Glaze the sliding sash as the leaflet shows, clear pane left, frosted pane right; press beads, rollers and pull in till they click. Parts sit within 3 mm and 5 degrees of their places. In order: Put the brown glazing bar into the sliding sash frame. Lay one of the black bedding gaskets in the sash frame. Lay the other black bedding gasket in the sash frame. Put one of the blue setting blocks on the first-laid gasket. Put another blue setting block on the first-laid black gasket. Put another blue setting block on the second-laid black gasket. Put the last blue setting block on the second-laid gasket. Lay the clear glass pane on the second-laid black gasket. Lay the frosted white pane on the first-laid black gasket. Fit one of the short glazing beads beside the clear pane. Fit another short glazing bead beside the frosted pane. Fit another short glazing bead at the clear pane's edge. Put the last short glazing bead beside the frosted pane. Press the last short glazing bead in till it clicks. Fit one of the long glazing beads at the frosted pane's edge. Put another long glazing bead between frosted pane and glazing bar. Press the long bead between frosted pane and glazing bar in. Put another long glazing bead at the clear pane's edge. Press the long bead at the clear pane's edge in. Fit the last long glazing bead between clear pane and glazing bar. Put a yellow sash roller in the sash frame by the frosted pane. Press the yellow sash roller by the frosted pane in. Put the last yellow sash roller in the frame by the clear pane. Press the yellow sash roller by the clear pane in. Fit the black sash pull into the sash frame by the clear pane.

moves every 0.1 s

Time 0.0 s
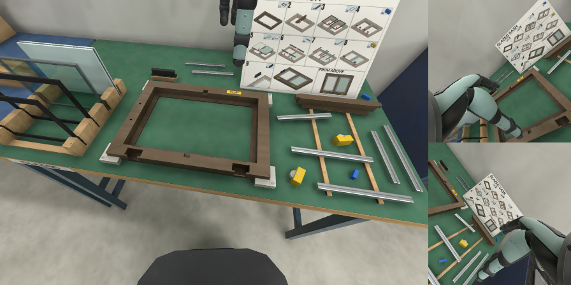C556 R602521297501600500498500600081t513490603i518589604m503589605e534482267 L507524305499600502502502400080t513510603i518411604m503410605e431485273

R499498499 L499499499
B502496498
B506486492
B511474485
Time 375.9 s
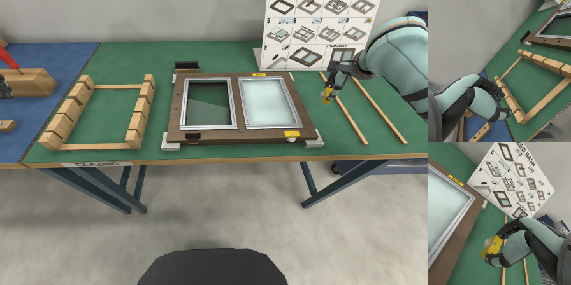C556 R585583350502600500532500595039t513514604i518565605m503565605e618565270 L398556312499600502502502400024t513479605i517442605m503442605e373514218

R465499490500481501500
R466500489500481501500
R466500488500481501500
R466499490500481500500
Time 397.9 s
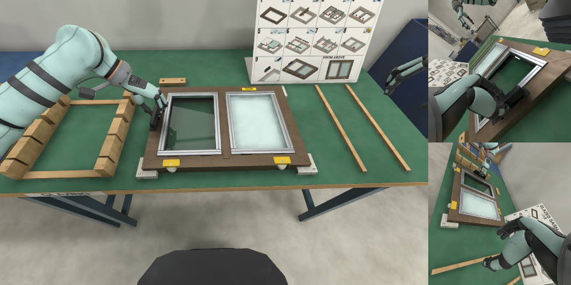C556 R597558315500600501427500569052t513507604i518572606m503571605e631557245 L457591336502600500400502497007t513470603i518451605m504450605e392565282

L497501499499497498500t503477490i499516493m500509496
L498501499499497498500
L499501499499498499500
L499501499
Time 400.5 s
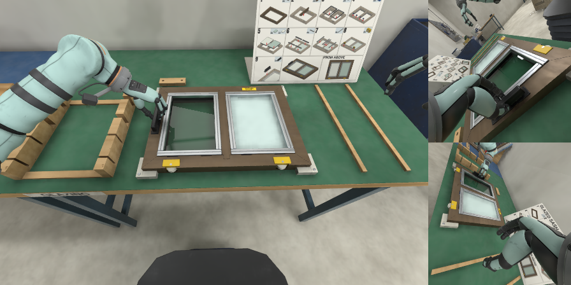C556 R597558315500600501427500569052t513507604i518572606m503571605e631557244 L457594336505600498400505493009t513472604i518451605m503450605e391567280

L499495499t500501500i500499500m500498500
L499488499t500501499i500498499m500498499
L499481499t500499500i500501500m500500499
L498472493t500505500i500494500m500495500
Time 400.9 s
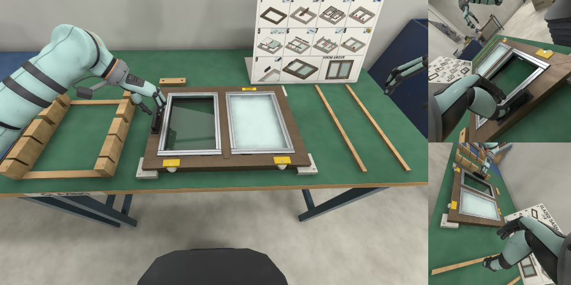C556 R597558315500600501427500569052t513507604i518572606m503571605e631557245 L457588336505600498400505493011t513472604i518449605m503448604e391564281

L496465486t500511500i500489500m500489500
L492464478t500516501i500483500m500484501
L489466473t500519500i500482500m500482500
L488471472t500516500i500485500m500486500
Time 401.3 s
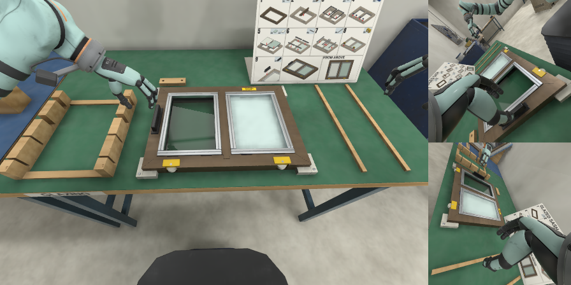C556 R597558315500600501427500569052t513507604i518572606m503571605e631557245 L453573326505600499400504493046t513490604i518431605m503430605e385555277

L489476476t500510500
L492482482m500496500
L495488488
L497494494
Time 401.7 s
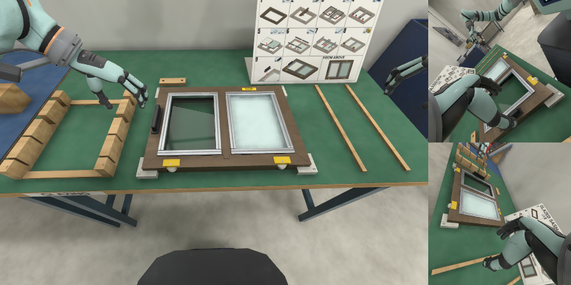C556 R597558315500600501427500569052t513507604i518572606m503571605e631557245 L451567320505600499400505493059t512497604i518425605m503424605e380550272

hold
hold
hold
hold
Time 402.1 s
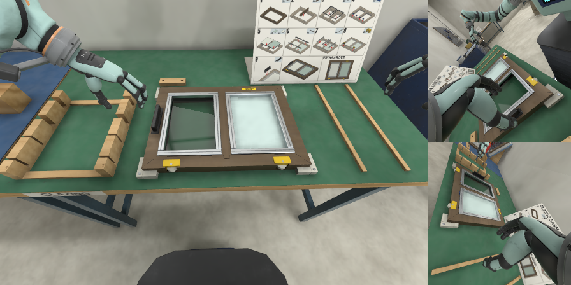C556 R597558315500600501427500569052t513507604i518572606m503571605e631557245 L450566319505600498400505493059t512497605i518425605m503424605e380550272

hold
hold
hold
hold
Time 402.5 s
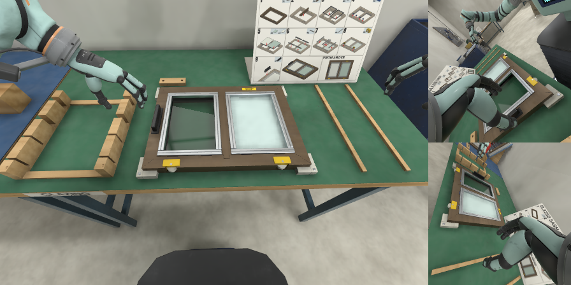C556 R597558315500600501427500569052t513507604i518572606m503571605e631557245 L450566319505600498400505493059t512497605i518425605m503424605e380550272

done
